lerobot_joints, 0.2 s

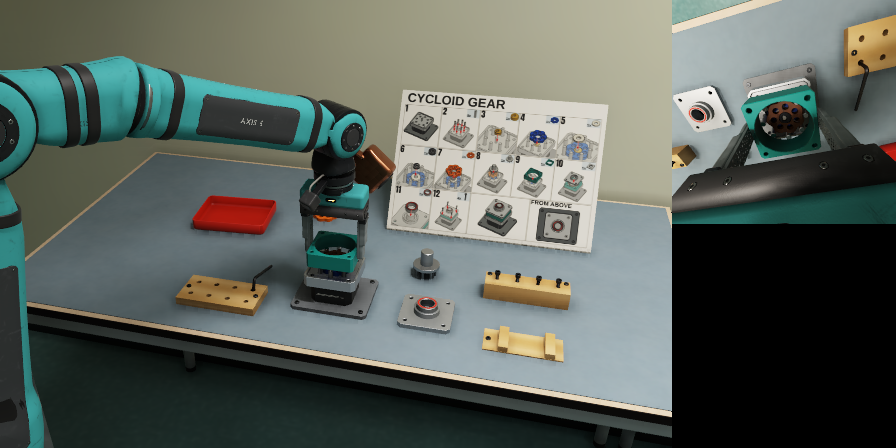R joints 39 4 107 0 69 -33, 540 -391 106, 0 0 -100, 11 99 0, 84. Camera -499 -557 749, 86 14 -49, 15 -99 -1
{"j1.pos": 39.3, "j2.pos": 4.2, "j3.pos": 107.0, "j4.pos": 0.2, "j5.pos": 68.7, "j6.pos": -33.2, "grip.pos": 76}

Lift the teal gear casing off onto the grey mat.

{"j1.pos": 39.2, "j2.pos": 3.6, "j3.pos": 105.2, "j4.pos": 0.2, "j5.pos": 71.1, "j6.pos": -33.1, "grip.pos": 60}
